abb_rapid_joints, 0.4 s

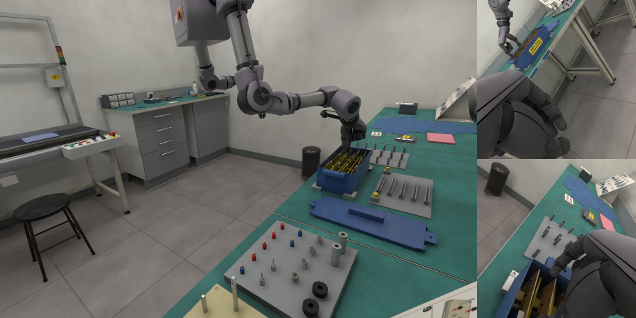R joints -2 14 93 32 -55 -28, 470 -306 101, 5 3 -100, 91 40 6, 32, tips 15 14 124, 23 78 125, 5 44 74, -11 40 66, -27 38 59. L joints 8 26 86 68 -96 -95, 407 324 133, 5 -9 -99, 10 99 -9, 8, tips 15 -35 124, 21 -58 125, 5 -58 125, -11 -40 66, -27 -38 59. Torso joints 644. Base. Camera -273 -985 427, 34 87 -36, 92 -39 -6
T_ROB_R: MoveAbsJ [-1.7,13.9,93.1,32.4,-55.0,-28.5], vmax, fine, tool0;
T_ROB_R: g_MoveTo 31.8;
T_ROB_R: Set_thumb [14.8,14.1,124.4];
T_ROB_R: Set_index [23.3,77.8,125.3];
T_ROB_R: Set_middle [5.0,43.9,74.3];
T_ROB_R: Set_ring [-11.3,40.0,65.8];
T_ROB_R: Set_little [-27.0,37.6,59.1];
T_ROB_L: MoveAbsJ [8.0,26.2,85.8,68.3,-95.8,-94.9], vmax, fine, tool0;
T_ROB_L: g_MoveTo 7.9;
T_ROB_L: Set_thumb [15.0,-35.4,124.2];
T_ROB_L: Set_index [21.5,-58.5,125.0];
T_ROB_L: Set_middle [5.0,-58.3,125.4];
T_ROB_L: Set_ring [-11.3,-40.1,65.6];
T_ROB_L: Set_little [-27.1,-37.6,59.2];
Set_torso [644.5];
Set_base [0.0,0.0,0.0];

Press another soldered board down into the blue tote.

T_ROB_R: MoveAbsJ [-2.1,9.8,92.8,16.6,-53.2,-10.8], vmax, fine, tool0;
T_ROB_R: Set_thumb [15.1,14.0,124.5];
T_ROB_R: Set_index [23.2,78.6,125.6];
T_ROB_R: Set_middle [5.0,43.7,74.6];
T_ROB_R: Set_ring [-11.3,40.0,65.7];
T_ROB_R: Set_little [-27.0,37.6,59.0];
T_ROB_L: g_MoveTo 8.0;
T_ROB_L: Set_thumb [14.7,-35.9,124.2];
T_ROB_L: Set_index [21.3,-58.5,125.0];
T_ROB_L: Set_middle [5.0,-58.4,125.4];
T_ROB_L: Set_ring [-11.4,-40.1,65.7];
T_ROB_L: Set_little [-27.6,-37.5,58.8];
Set_base [0.0,0.1,0.0];
